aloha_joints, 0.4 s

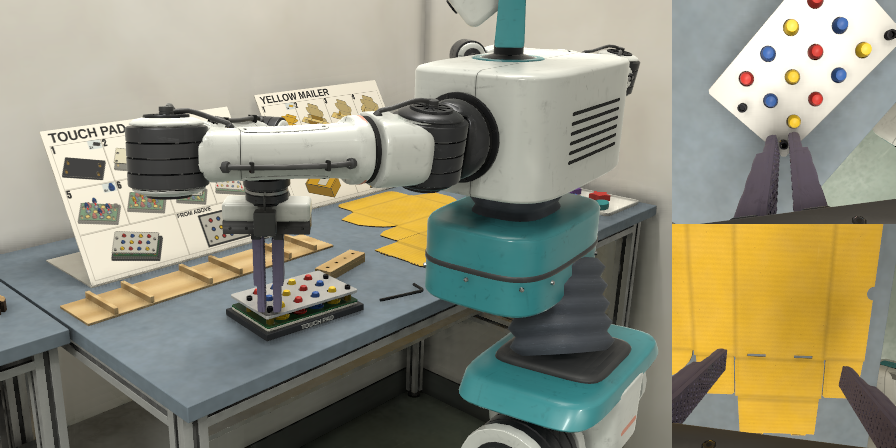R joints 104 82 -94 128 -83 97 -31, 332 -347 949, 0 0 -100, -97 23 0, 126. L joints 97 63 -103 133 87 -83 -162, 327 237 875, 0 0 -100, -79 -61 0, 12. Torso joints 334. Base. Camera -446 1027 1354, 60 -74 -30, -78 -63 0
[1.686, 1.101, -1.794, 2.330, 1.525, -1.452, -2.827, 0.09, 1.810, 1.438, -1.639, 2.226, -1.440, 1.686, -0.542, 0.98, 0.334, 0.000, 0.000, 0.000]

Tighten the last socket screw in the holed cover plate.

[1.690, 1.103, -1.787, 2.330, 1.534, -1.458, -2.784, 0.18, 1.811, 1.438, -1.639, 2.226, -1.439, 1.687, -0.542, 0.98, 0.334, 0.000, 0.000, 0.000]
